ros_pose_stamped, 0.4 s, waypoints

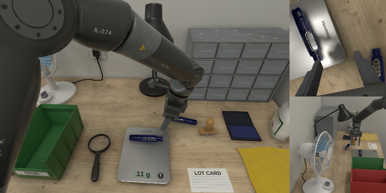R 496 -338 896, 3 26 -96, 99 -13 -1, 60. Camera 48 -311 1376, 77 8 -63, 8 -100 -3
pose: {position: {x: 0.4960, y: -0.3382, z: 0.8963}, orientation: {x: -0.745, y: -0.654, z: -0.097, w: 0.090}}
gripper: {position: 0.0597}

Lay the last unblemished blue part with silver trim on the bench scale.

pose: {position: {x: 0.5702, y: -0.3994, z: 0.8966}, orientation: {x: -0.770, y: -0.616, z: -0.130, w: 0.105}}
